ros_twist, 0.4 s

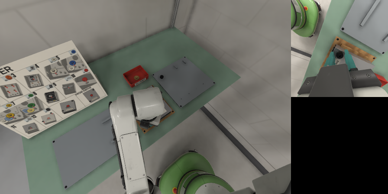R 579 93 58, 0 1 -100, 78 62 1, 33. Base. Head -34 64. Camera 493 160 542, 36 -25 -90, -57 -82 0

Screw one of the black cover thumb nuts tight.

twist: {linear: {x: 0.000, y: 0.000, z: 0.001}, angular: {x: 0.00, y: 0.00, z: 0.00}}
gripper: {position: 0.029}
cmd_vel: {linear: {x: 0.000, y: 0.000}, angular: {z: 0.000}}
head: {pan: 0.00, tilt: 0.00}
